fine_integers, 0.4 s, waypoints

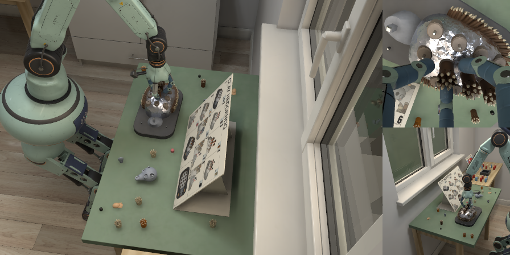R 343 76 112, 0 0 -100, 8 100 0, 34, tips 0 -25 146, 22 13 146, -21 12 146. Base. Camera 583 -963 1210, -7 62 -78, 99 13 2
34255,7582,11249,-1330,-31363,50,3394,0,-2478,14640,2225,1295,14607,-2095,1247,14615,0,0,0

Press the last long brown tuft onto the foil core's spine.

35123,8632,16135,-1329,-31364,49,3430,0,-2461,14641,2218,1252,14626,-2136,1284,14621,-5,-2,0
